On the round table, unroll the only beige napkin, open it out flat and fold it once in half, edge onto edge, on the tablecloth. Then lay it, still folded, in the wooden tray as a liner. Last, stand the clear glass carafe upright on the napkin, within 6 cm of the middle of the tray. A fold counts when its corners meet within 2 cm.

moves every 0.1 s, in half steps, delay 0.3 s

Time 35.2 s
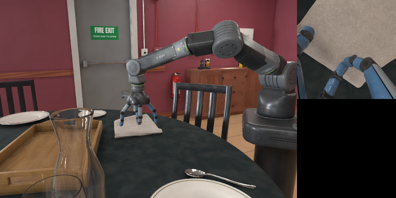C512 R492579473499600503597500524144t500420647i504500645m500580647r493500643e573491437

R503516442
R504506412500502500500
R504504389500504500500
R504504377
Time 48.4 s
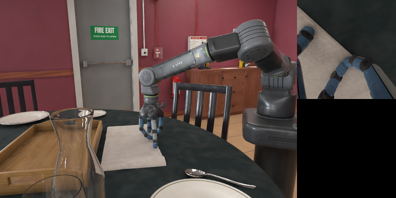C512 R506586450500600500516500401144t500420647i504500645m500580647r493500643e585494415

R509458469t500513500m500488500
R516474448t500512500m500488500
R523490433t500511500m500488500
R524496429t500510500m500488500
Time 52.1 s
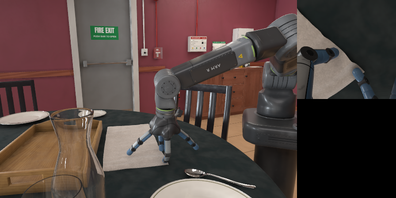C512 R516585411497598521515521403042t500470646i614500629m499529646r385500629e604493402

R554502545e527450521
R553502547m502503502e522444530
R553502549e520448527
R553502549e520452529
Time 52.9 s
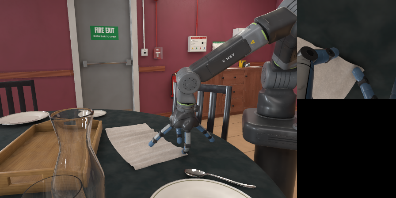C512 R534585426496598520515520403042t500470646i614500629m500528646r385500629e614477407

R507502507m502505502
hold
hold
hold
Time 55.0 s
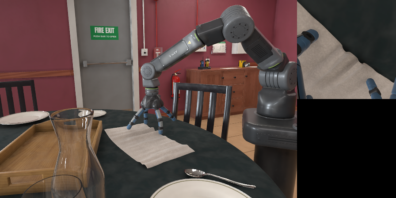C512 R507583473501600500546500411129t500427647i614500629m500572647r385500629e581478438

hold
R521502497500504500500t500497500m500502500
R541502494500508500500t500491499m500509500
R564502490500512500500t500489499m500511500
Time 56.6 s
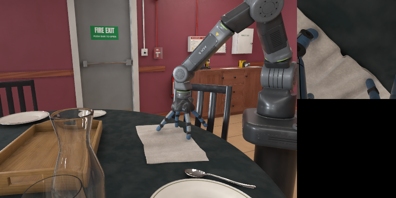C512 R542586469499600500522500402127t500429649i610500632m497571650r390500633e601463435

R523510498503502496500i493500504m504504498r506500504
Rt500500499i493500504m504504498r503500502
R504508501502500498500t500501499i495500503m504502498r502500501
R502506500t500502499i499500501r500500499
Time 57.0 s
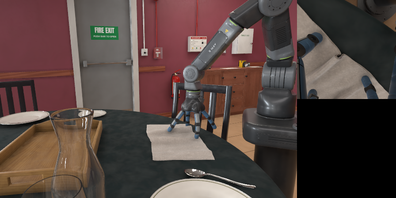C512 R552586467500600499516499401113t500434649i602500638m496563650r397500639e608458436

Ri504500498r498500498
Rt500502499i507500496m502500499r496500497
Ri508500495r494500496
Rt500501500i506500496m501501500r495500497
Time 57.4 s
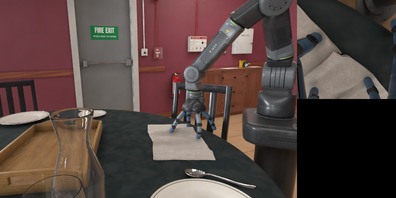C512 R552586467500600500515500401116t500434647i598500641m498566648r400500640e608458435

R500502500t500494502i506500496m501507501r494500496
R500500500t500486502i507500494m501515501r493500495
Rt500481500i507500494m501518500r493500494
Rt500484498m501515498
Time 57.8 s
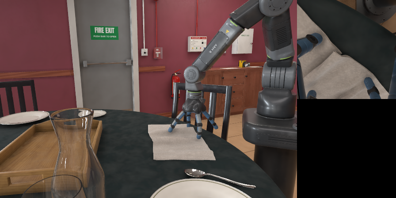C512 R552586467500600500515500401116t500435647i606500636m499566647r393500635e608458435

Rt500488497
Rt500493497m500502499r497500497
Rt500497498i504500496
Rt500502500m500499500
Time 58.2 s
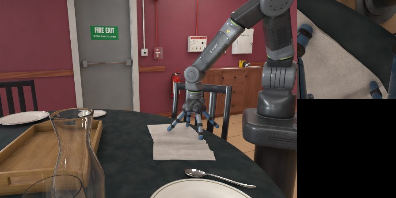C512 R553586467500600500515500401150t500414647i611500632m500586647r388500631e608458435

Rt500504501
Rt500503502
Rt500502501
hold
hold
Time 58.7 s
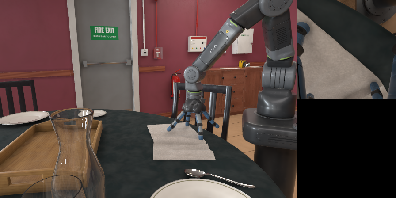C512 R553586467500600500516500401150t500413646i611500632m500586646r388500631e608459435

hold
Re501496508
Re501490520
Re501486529
R500496500t500504500i504500497m500496500r498500498
R500484500t500510500m500490500
R500470500t500512500m500488500
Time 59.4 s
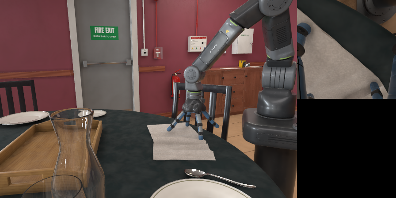C512 R552586467500600500516500401150t500414646i611500632m500586646r388500631e608458436

R497450495t500511500m500488500
R491440482t500508500m500488500e545476519
R473452451506500501500t500505500m500488500e533490493
R454472418510500502500t500505500m500488500
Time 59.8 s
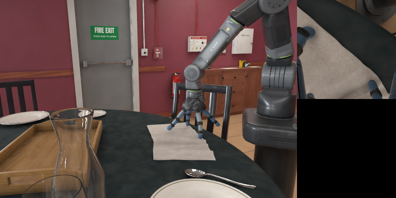C512 R553584468500600500516500401138t500423647i614500630m500577647r388500632e610456439

R442492393514500502500t500506500m500488500
R437502385514500502500t500507500m500488500
R436506382514500502500t500508500m500488500
R436506382514500502500t500508500m500488500
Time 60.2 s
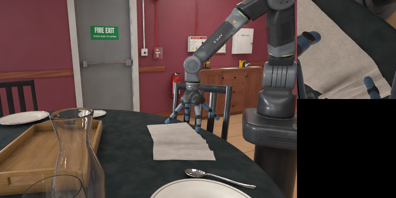C512 R549576461500600503516503401114t500432647i615500629m500562647r388500632e616454439

R436506382514500502500t500508500m500488500
R437508385514500502500t500508500m500488500
R440514393512500502500t500509500m500488500
R448522407510500502500t500512500m500489500
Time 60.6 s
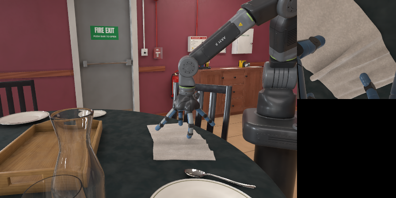C512 R538576441498599511515511402091t500442647i615500629m500548647r388500632e614462424

R465536438t500512500m500495500
R485544467t500512500m500496500
R498538486502500502500t500512500
R509526483t500506498i499500501m500489497e501506494
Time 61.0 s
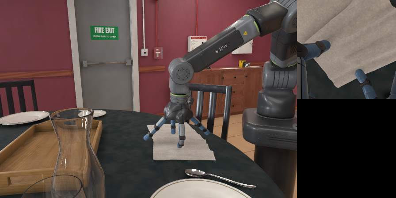C512 R527578422498598519515519403065t500453647i615500629m500534647r388500632e610474412

R519512473t500515494i496500504m500473489r501500500e513498494
R528504462t500501500i500501500m500499500r497500497
R534500453t500507499i499500501m500495498r498500498
R536500451t500496503i502500498m500515505r494500495
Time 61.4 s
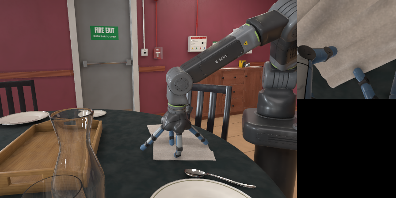C512 R526584417497598521515521403046t500467646i615500629m500529646r388500632e608480408

R536500453e523490498
R531500460r496500496e513484506
R521500473i503500497r498500498
hold
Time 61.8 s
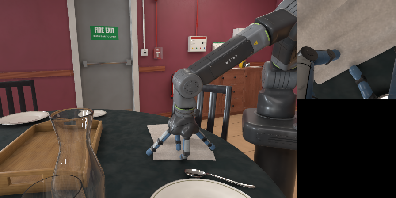C512 R531585410497598521515521403030t500474645i613500631m500520644r390500633e612479406

hold
hold
R498498502
R495482505
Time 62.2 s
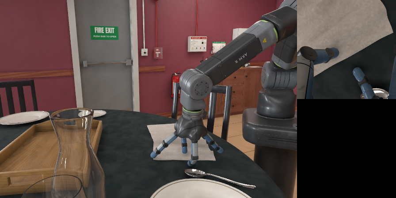C512 R535585405496598521515521403043t500470646i612500631m500529646r386500630e614477407

R488466512
R479460531e499492508
R467468551e494504501
R461482569e482508501
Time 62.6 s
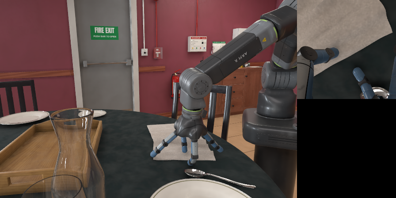C512 R535583405497598521515521403043t500470646i612500631m500529646r386500629e614477407

R460496575e470508507
R468514562
R479528541
R489536520
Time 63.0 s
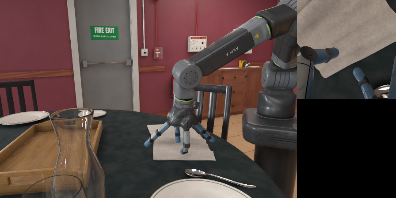C512 R529578414497598521515521403043t500470646i612500631m500529646r386500629e613476408

R497536508
R499524504
R502512498
R508504487
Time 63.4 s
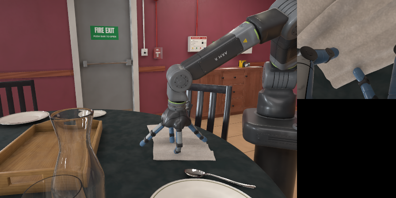C512 R526583421497598521515521403043t500470646i612500631m500529646r386500629e608478409

R519502473m500501501
R526502462
R529502458
R531502456m500504501
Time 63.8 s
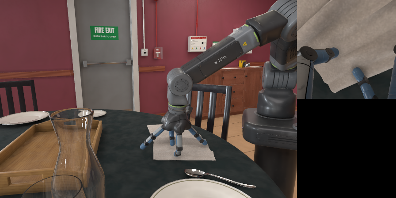C512 R526585420497598521515521403042t500470646i612500631m500528646r386500629e608479408

R531500456m500505502e520490499
R529500460e513484506
R524502465m501506502
R516502478
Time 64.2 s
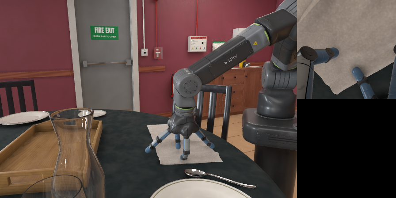C512 R531585413496598521515521403041t500470646i612500631m500527646r386500629e612479406

R510502487m501506502
hold
Rm501506502
Rm501507502
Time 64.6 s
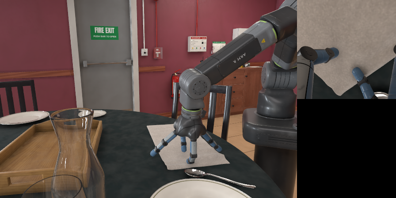C512 R535585408496598521515521403042t500470646i612500631m500528646r386500629e615477407

hold
R500496500t500494500m501513502
R500486502t500492500m501517501e498488512
R501472508m501517501
R501460520498500500500
R507462546496500499500m500498499
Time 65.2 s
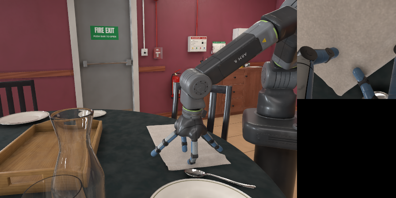C512 R535585407497598521515521403046t500469646i612500631m500530646r386500629e615477407

R513476583494500499500m499493499e511464530
R518492612492500499500e512470528
R520500627492500499500e509478522
R522502629490500498500m500498500e499474530
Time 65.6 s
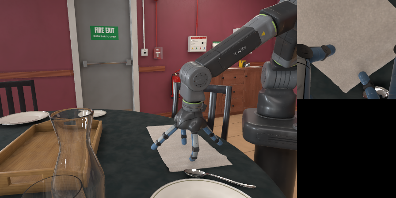C512 R536579410497598520515520403067t500462646i612500631m501545647r386500629e616472411

R523502631490500498500
R523502631490500498500m500499500
R523502631492500499500
R522502631492500499500
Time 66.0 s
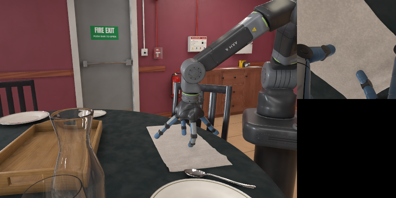C512 R539578430497599515515515402061t500462646i612500631m500539647r386500629e617467416

R522504631492500499500
R523504631492500499500
R523502631492500499500
R522502629492500499500
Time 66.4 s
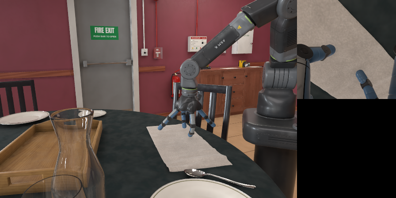C512 R543579453498600509515509402060t500462646i612500631m500538646r386500629e613461426

R522502627490500498500
R517512606492500499500
R513524571
R506530535
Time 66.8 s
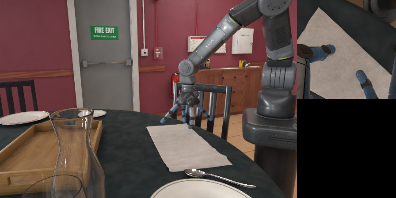C512 R547579476499600503516503401060t500462646i612500631m500538646r386500629e607458437

hold
hold
hold
hold
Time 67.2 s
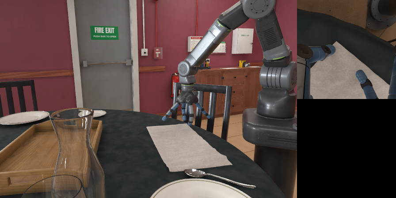C512 R549583490500600500516500401060t500462646i612500631m500538646r386500629e600459445

R498506488
R496510477
R496514477
R498514488
hold
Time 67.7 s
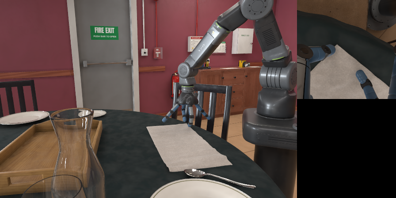C512 R549584490500600500516500401060t500462646i612500631m500538646r386500629e599459445

hold
hold
Rt500502500i502500498m500498500
Rt500505499m500492498
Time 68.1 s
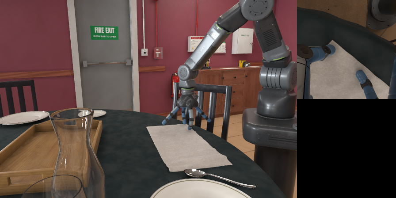C512 R549586487500600500516500401060t500462646i612500631m500538646r386500629e598460443

Rt500516495i499500501m500478492r505500504
Rt500524490i497500503m500466484r506500505
Rt500519492i494500505m500474488r506500505
Rt500488505i504500496m500517507r496500497
Ri505500495
Ri504500497
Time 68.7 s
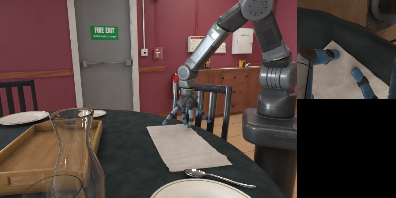C512 R549586487500600500516500401024t500478642i611500633m500518639r389500632e598460443

hold
Rt500498500i504500496
Rt500498499i503500497
Rt500497499
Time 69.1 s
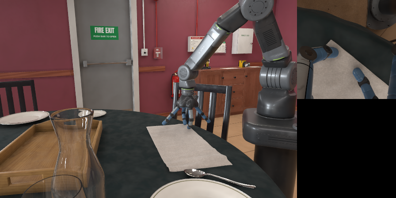C512 R549586487500600500516500401047t500468646i610500633m500531646r386500630e598460443

Rt500498500
Rt500499501
hold
R500502500
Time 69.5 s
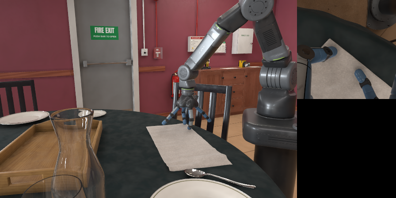C512 R549586487500600500516500401053t500466645i614500630m500534646r386500629e598460443

hold
hold
hold
hold
Rt500500501
hold
hold
hold
hold
hold
Rt500499500
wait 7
Rm500500501
Rt500499501
hold
hold
Rt500498500
hold
hold
hold
Rm500501500
hold
Rt500499500
hold
Rm501502500
hold
hold
hold
Rt500499501
hold
hold
hold
Rm500501501
hold
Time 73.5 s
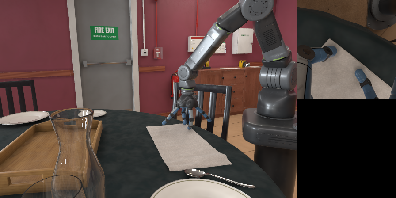C512 R549586487500600500516500401053t500466647i614500629m500535646r386500629e599460443

hold
hold
hold
Rm499501500
hold
hold
hold
hold
hold
hold
hold
Rm500501500
hold
hold
hold
hold
hold
hold
hold
hold
Rm501500501
hold
hold
hold
hold
hold
hold
Rm500501500
hold
Rt500498500
hold
hold
R500502500
Rt500499500
hold
hold
hold
hold
hold
Rt500500501
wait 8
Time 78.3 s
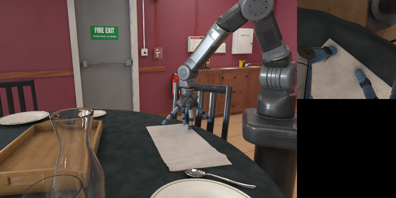C512 R549586487500600500516500401053t500466646i614500629m500535646r386500629e599460443

hold
Rt500499500
hold
hold
Rm499501500
hold
hold
hold
hold
Rm500501500
hold
hold
hold
hold
hold
hold
hold
Rm501500501
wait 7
R500500500498500500500m500501500
hold
hold
hold
hold
hold
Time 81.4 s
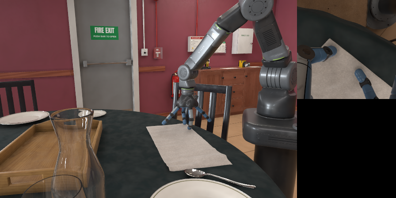C512 R549586487500600499516499401053t500465647i614500629m500535647r386500629e598460444

Rm500499500
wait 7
R500500500
hold
hold
Rt500500501
hold
hold
hold
R499496506494500499500t500501500m500499500
R500494512490500498500
R499494516t500502500
R500498514
R498500510t500500499
R499502506
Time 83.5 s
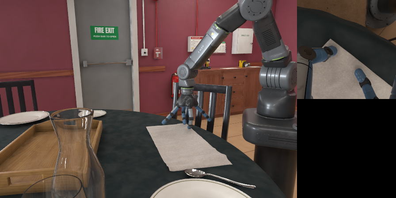C512 R549585488500600497516497401051t500466647i614500629m500534647r386500629e598460445

R500502502
R500502500
hold
hold
